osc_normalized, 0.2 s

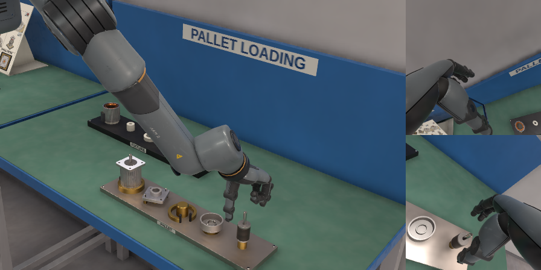R 201 -666 122, 3 -1 -100, 94 -34 3, 78, tips 17 -1 124, 28 94 125, 6 94 124, -13 40 66. L 577 -54 647, 0 0 -100, -100 0 0, 96, tips 17 13 122, 29 -106 123, 6 -107 125, -18 -107 121. Camera -695 -1005 769, 80 40 -45, 47 -88 5

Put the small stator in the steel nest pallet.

[0.072, 0.092, 0.107, 0.000, 0.000, 0.000, -0.62, 0.000, 0.000, 0.000, 0.000, 0.000, 0.000, 0.000, 0.000, 0.000, 0.000, 0.000, 0.000, 0.000, 0.000, 0.000, 0.000, 0.000, 0.000, -1.00, 0.000, 0.000, 0.000, 0.000, 0.000, 0.000, 0.000, 0.000, 0.000, 0.000, 0.000, 0.000]
